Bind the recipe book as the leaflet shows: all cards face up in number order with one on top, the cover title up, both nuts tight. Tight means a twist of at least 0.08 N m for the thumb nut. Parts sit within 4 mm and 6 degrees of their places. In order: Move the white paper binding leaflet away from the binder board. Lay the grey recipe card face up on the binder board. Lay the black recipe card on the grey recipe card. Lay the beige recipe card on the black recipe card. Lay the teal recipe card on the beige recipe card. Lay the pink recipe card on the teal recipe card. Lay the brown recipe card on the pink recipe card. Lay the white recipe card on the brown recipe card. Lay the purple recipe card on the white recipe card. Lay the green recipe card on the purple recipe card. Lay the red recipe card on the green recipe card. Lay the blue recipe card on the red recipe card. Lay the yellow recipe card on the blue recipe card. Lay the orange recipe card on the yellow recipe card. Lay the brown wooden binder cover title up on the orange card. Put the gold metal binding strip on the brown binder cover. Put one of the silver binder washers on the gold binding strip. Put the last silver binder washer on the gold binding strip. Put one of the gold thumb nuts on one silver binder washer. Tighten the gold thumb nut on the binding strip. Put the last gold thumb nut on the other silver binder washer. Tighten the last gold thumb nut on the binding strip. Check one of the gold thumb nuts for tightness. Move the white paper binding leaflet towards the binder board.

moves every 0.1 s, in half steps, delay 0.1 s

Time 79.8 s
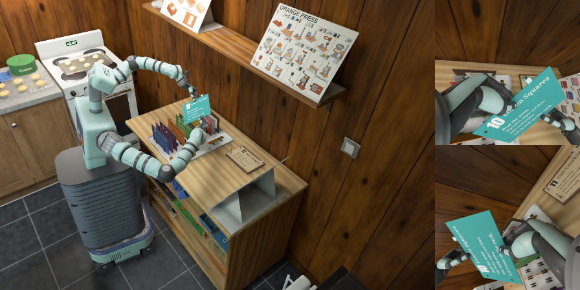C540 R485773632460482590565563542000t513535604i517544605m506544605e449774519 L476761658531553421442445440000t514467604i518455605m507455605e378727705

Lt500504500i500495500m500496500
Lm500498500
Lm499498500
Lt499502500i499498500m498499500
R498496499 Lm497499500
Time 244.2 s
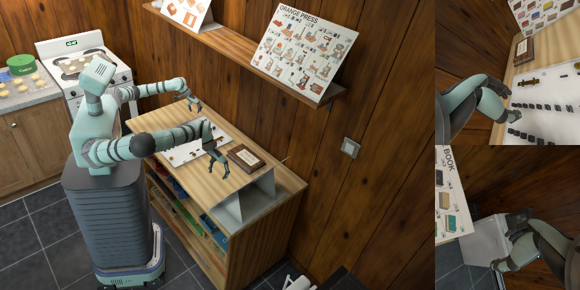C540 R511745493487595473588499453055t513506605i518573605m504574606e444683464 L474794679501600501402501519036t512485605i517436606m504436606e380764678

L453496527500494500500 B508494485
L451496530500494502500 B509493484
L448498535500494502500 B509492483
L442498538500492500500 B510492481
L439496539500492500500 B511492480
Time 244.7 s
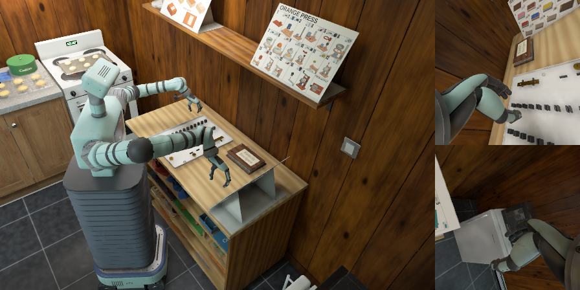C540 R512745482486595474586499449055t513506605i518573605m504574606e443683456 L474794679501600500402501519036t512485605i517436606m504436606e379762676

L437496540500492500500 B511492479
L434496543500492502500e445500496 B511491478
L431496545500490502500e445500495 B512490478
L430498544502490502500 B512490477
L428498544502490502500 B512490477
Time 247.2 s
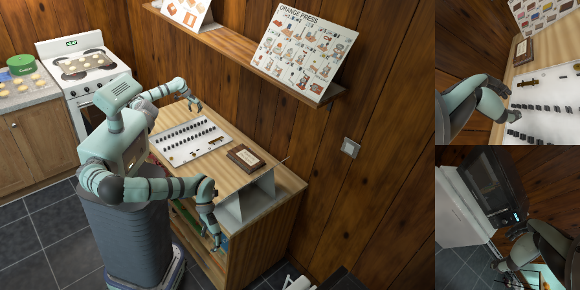C540 R504745410477596481561499421055t513506605i518573605m504574606e431683413 L474794678501600500402501519036t512485605i517436606m504436606e394758642

L491496504
L495496503 B501500499
hold
hold
hold
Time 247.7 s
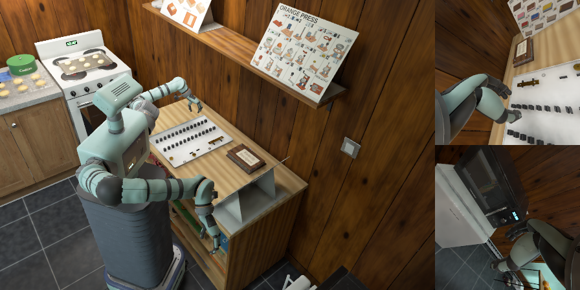C540 R503745409477596481560499420055t513506605i518573605m504574606e431683412 L474794678501600500402501519036t512485605i517436606m504436606e395758641

hold
hold
E504501
E519505
E545512
E577520
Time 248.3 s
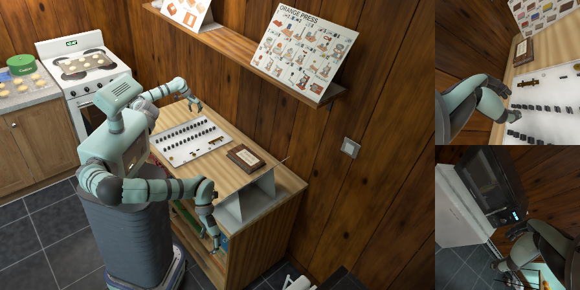C540 R503745409477595481560499420055t513506605i518573605m504574606e431683412 L474794678501600500402501519036t512485605i517436606m504436606e395758641

E607528
E631534
E647538
E653539
E649538
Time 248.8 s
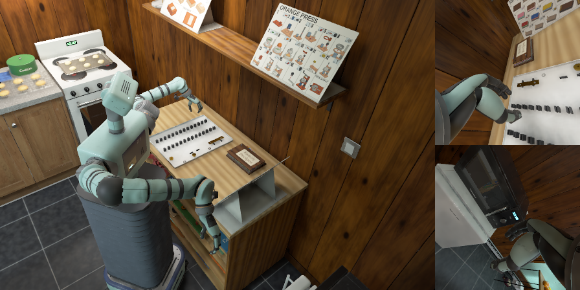C540 R503745409477595481560499420055t513506605i518573605m504574606e431683412 L474794678501600500402501519036t512485605i517436606m504436606e395758641

E636534
E613529
E583521
E548513
hold
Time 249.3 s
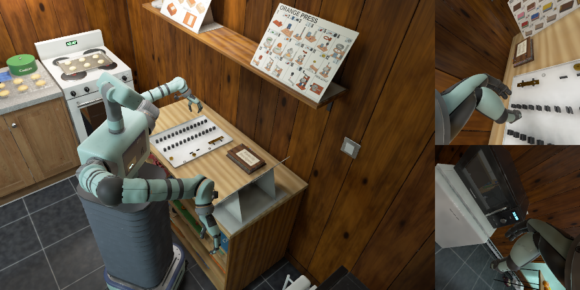C540 R503745409477595481560499420055t513506605i518573605m504574606e431683412 L474794678501600500402501519036t512485605i517436606m504436606e395758641

hold
hold
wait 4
Lt500503500i500496500m500504498
Lt500511501i498488501m500515489
Lt500519500i497480500m501526473
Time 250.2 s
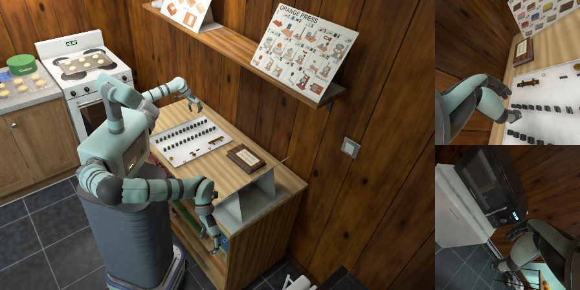C540 R503745409477595481560499420055t513506605i518573605m504574606e431683412 L474794678501600500402501519036t512485605i517436606m504437605e395758641

Lt501522499i496479498m501522464
Lt501517498i497486497m501512469
Lm501504484
Lt500504499m501502494
Lm500500497
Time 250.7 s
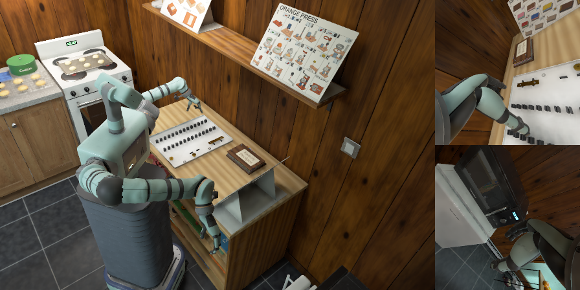C540 R503745409477595481560499420055t513506605i518573605m504574606e431683412 L474794678501600500402501519059t513509604i513412604m505463566e395758641

L499498498t500494501i500503501
L506502495500504500500t500490499i500508501m500499498
L516510491500510500500t500488495i500512495
L528524484500518500500t500488489i500512491
L541534479500526500500t500489488i500508489
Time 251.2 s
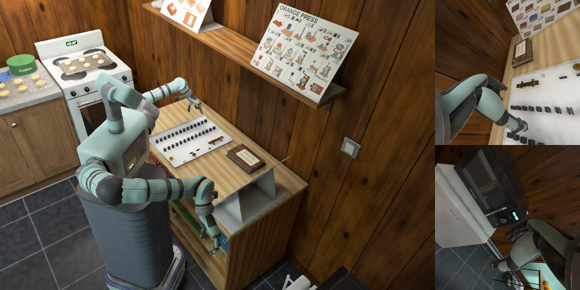C540 R503745409477596481560499420055t513506605i518573605m504574606e431683412 L476796678500600500403501523047t513501603i513419606m505463563e397758642

L553544474500532500500t500488491i500507489
L561552471502536499500t500490495i500510494
L565554470502538499500t499500500i500500501
L567554469501540502500t500496499i501504498m500500498
L564552469501538502500t500498499i500502498m500501500
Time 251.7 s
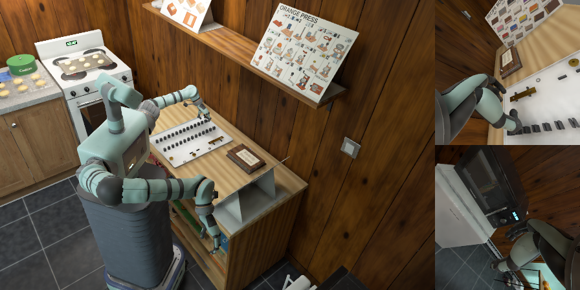C540 R503745409477595481560499420055t513506605i518573605m504574606e431683412 L491810671501600499414501552025t513486591i513434593m505463563e414765643

L560552470502536499500t501495498i501508496m500500499
L551552474502532499500t501493498i501508497m500500498
L540550480502524499500t501492498i502509497m500500497
L525546486503516500500t500502501i500499501m500500501
L514536492503510500500t500504501i499496502
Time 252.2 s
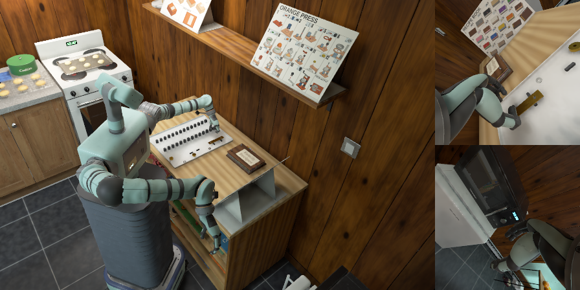C540 R504745409477595481560499420055t513506605i518573605m504574606e431683412 L507825664500600499435501576015t514480589i514442589m505463560e438770639

L505524496
L499514498t500502500
hold
L497498500
hold
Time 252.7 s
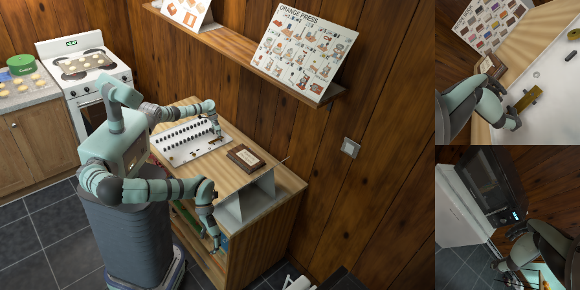C540 R503745409477595482560499420055t513506605i518573605m504574606e430683412 L509832663500600500439500579020t514484590i514438591m505463562e445771637

hold
hold
hold
L498496497
L496494495
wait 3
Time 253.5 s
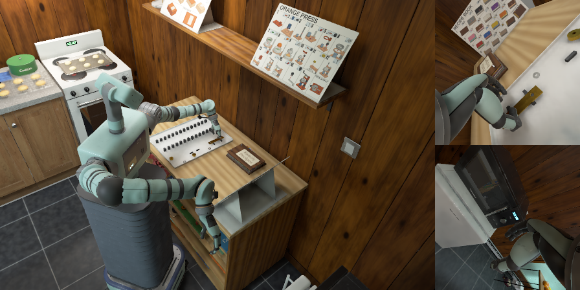C540 R504745409477595482560499420055t513506605i518573605m504574606e430683412 L509832663500600500439500579020t514484590i514438591m505463562e444772637

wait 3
L499504498
L500514500
L501524502499500498500
L501530502
L501528502
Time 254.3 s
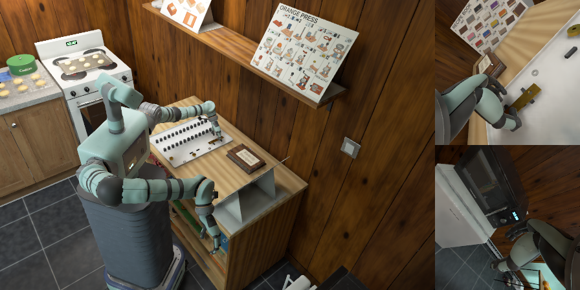C540 R503745409477595482560499420055t513506605i518573605m504574606e430683412 L510836663500600500439501579020t514484590i514438591m505463562e447772636

L500522500
L497516500
L496510498
hold
hold
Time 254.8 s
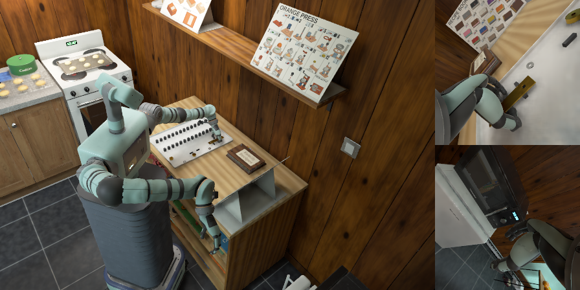C540 R504745409477595481560499420055t513506605i518573605m504574606e430683412 L510843663501600499439501579020t514484590i514438591m505463562e454771633

hold
Lt500497500i500503500
Lt500495500i500505500
hold
Li500505500
Li501505500
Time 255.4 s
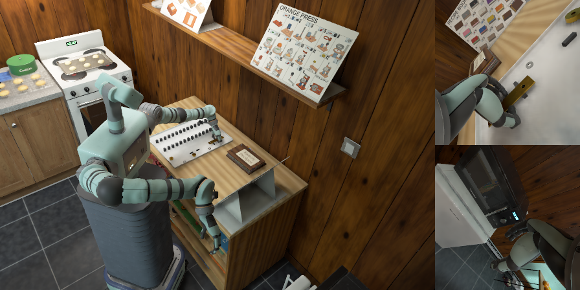C540 R504745409477595482560499420055t513506605i518573605m504574606e430683412 L510843663500600500439501579014t514479590i514442592m505463562e454771633

Lt501498500i501505500
Lt501498500i501505500
Lt500501500i500501500
Lt500499499i500502498m500500499
Lt500496498i501504497m500500497
Lt500494498i501505497
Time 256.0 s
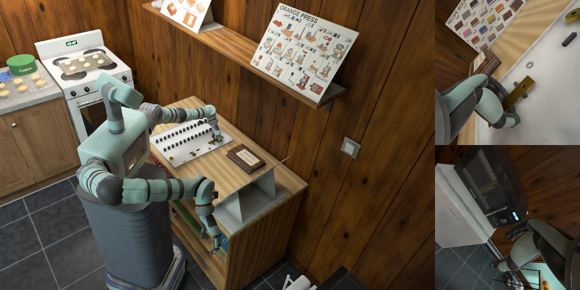C540 R504745409477595482560499420055t513506605i518573605m504574606e430683412 L510843663500600500439501579011t514479590i515447591m505463562e454771633

Lm500500497
Lt500495498i501506498m500500497
hold
Lm500500497
hold
hold
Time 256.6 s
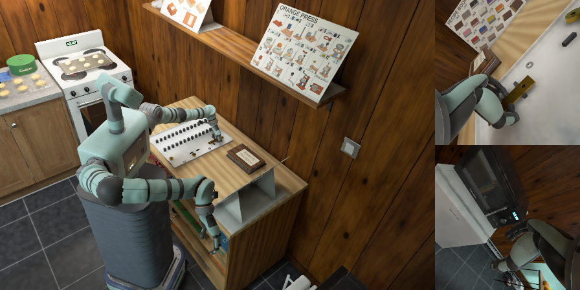C540 R504745409477595482560499420055t513506605i518573605m504574606e430683412 L510843663500600500439501579009t514476590i515447591m505463556e454771633

L497492500m500500498
L497488500
L499482498
L498478497m500499498
L498480497
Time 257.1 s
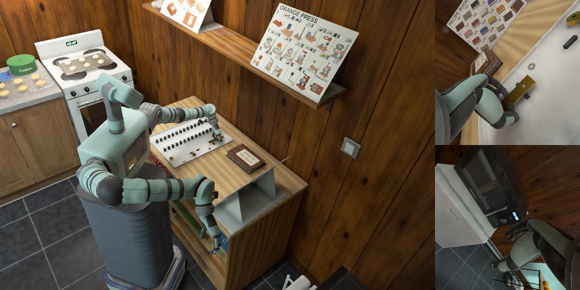C540 R504745409477595481560499420055t513506605i518573605m504574606e430683412 L510840663500600500439500579008t514476590i515447591m505463554e452771634

L501484494
L502484493
L504482492
L508478491
L513476488
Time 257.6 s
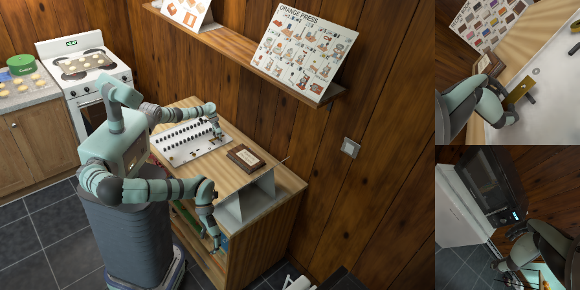C540 R504745409477595482560499420055t513506605i518573605m504574606e430683412 L511837662500600500439500579009t514476590i515447591m505462553e449772635

L517474482
L520472477500498500500t500499499i500504499m500500501
L525472473m500500502
L528474471499498498500
L531476469t500498499m500501503
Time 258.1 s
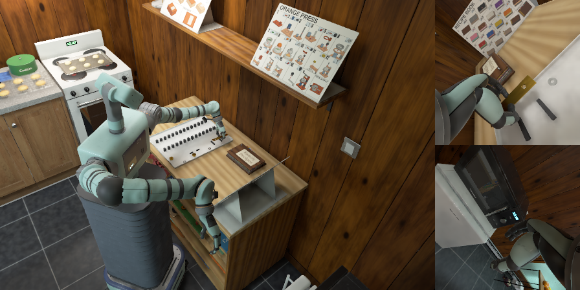C540 R503745409477595481560499420055t513506605i518573605m504574606e430683412 L518830656500600500438500578009t514476590i515448591m505462554e448772635

L535480466500498500500t500496498i501505498
L536484465t500495498i501506498m500500501
L536488465499498498500i501506498m500500499
L536490465499498498500t501494498i501507498m500499498
L537492462
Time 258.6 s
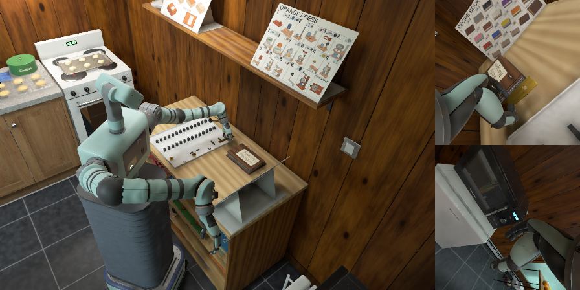C540 R504745409477595481560499420055t513506605i518573605m504574606e430683412 L528827647500600500436500577007t514476591i515450591m505463555e452773633

L535494463500498500500
L535496466t501493498i501505498m500500499
L531498469t500496499i500503499m500500499
L496496501t499502502i499499503m500501509
Lt499499502i500501502m500501509
